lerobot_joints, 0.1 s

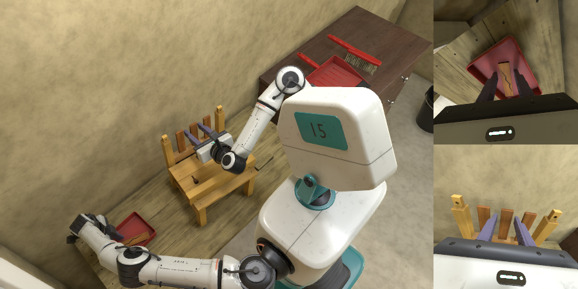R joints 114 2 -121 110 -137 92 -52, 566 -31 304, 92 -18 -35, -19 -98 0, 48. L joints 84 40 -124 42 -49 70 -121, 538 399 24, -10 -24 -97, 93 -38 -1, 46. Torso joints 318. Base. Camera -40 453 1321, 40 -40 -82, -72 -70 -1
{"right_j1.pos": 114.4, "right_j2.pos": 2.0, "right_j3.pos": -120.8, "right_j4.pos": 110.2, "right_j5.pos": -137.3, "right_j6.pos": 91.9, "right_j7.pos": -51.7, "right_grip.pos": 37, "left_j1.pos": 84.1, "left_j2.pos": 39.8, "left_j3.pos": -123.9, "left_j4.pos": 42.0, "left_j5.pos": -48.9, "left_j6.pos": 69.7, "left_j7.pos": -121.2, "left_grip.pos": 36, "t1.pos": 317.6, "forward.pos": 0.0, "left.pos": 0.0, "turn_left.pos": 0.0}

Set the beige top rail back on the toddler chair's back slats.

{"right_j1.pos": 114.4, "right_j2.pos": 2.0, "right_j3.pos": -120.9, "right_j4.pos": 110.3, "right_j5.pos": -137.4, "right_j6.pos": 91.9, "right_j7.pos": -51.6, "right_grip.pos": 37, "left_j1.pos": 84.1, "left_j2.pos": 39.8, "left_j3.pos": -123.8, "left_j4.pos": 41.9, "left_j5.pos": -48.9, "left_j6.pos": 69.7, "left_j7.pos": -121.2, "left_grip.pos": 36, "t1.pos": 317.6, "forward.pos": 0.0, "left.pos": 0.0, "turn_left.pos": 0.0}
